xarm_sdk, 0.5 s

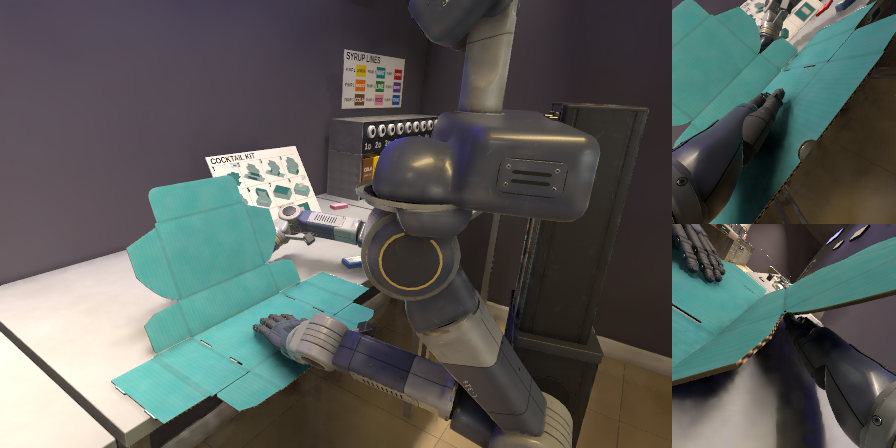R 545 -172 871, 12 43 -89, 24 86 45, 30, tips 55 104 75, 27 143 97, 4 154 102, -18 145 97, -40 122 85. L 320 16 841, 23 -23 -95, -69 65 -33, 30, tips 56 -104 74, 26 -144 97, 4 -154 102, -18 -145 98, -40 -123 85. Base. Camera 10 665 1368, 32 -90 -31, -94 -35 4
right.set_servo_cartesian([544.7, -172.3, 871.1, 153.2, 0.1, 164.5])
right.set_gripper_position(262)
right.move_thumb(55.2, 103.7, 74.6)
right.move_index(27.2, 143.2, 97.1)
right.move_middle(4.1, 153.5, 102.0)
right.move_ring(-17.8, 144.8, 96.9)
right.move_little(-39.8, 122.3, 85.2)
left.set_servo_cartesian([320.1, 15.9, 840.6, -161.0, -0.3, -133.7])
left.set_gripper_position(263)
left.move_thumb(55.7, -103.9, 74.0)
left.move_index(26.4, -143.6, 96.7)
left.move_middle(4.1, -153.7, 101.9)
left.move_ring(-17.5, -144.8, 97.6)
left.move_little(-40.3, -122.9, 84.9)
base.move(0.0, 0.0, 0.0)

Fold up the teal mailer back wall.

right.set_servo_cartesian([544.2, -172.8, 871.7, 153.1, 0.1, 164.5])
right.move_thumb(55.3, 103.7, 74.6)
right.move_index(27.8, 143.8, 96.3)
right.move_middle(4.5, 153.3, 102.2)
right.move_ring(-17.8, 145.2, 96.6)
left.set_servo_cartesian([319.9, 15.8, 833.7, -161.0, -0.4, -133.7])
left.set_gripper_position(265)
left.move_thumb(55.8, -104.6, 74.4)
left.move_middle(4.1, -154.8, 100.8)
left.move_ring(-17.6, -144.8, 97.6)
left.move_little(-40.2, -123.0, 84.8)
